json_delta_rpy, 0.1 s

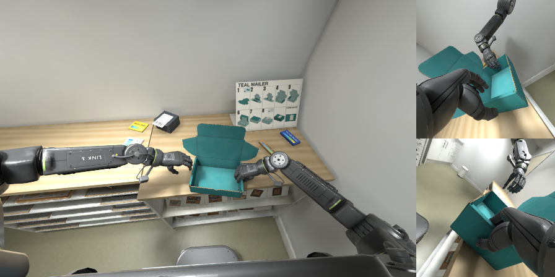R 406 -165 903, 1 22 -97, 5 97 23, 7, tips 13 26 105, 18 46 106, 3 45 106, -11 43 103, -24 45 92. L 425 85 992, 4 -25 -97, -18 95 -26, 44, tips 12 -11 104, 17 -68 105, 3 -67 105, -11 -68 102, -23 -70 92. Base. Head -3 48. Camera 132 -4 1510, 67 -3 -74, -5 -100 0

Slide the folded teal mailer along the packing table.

{"right": {"grip": 0.00, "thumb": {"thumb_x": 0.5, "thumb_y": 4.4, "thumb_z": -1.6}, "index": {"index_x": 0.0, "index_y": -2.0, "index_z": -0.6}, "ring": {"ring_x": 0.2, "ring_y": -1.0, "ring_z": -0.4}}}
